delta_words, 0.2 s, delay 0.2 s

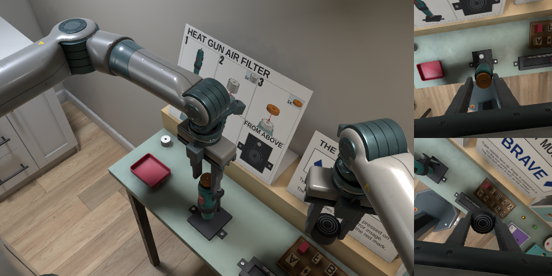R 232 639 309, 0 100 0, 98 0 -22, 51. L -3 704 466, 0 100 0, 73 0 -68, 48. Camera 923, 0 76 65, 100 0 0

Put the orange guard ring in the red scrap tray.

R right 0 close 10 L right 1 up 4 close 22
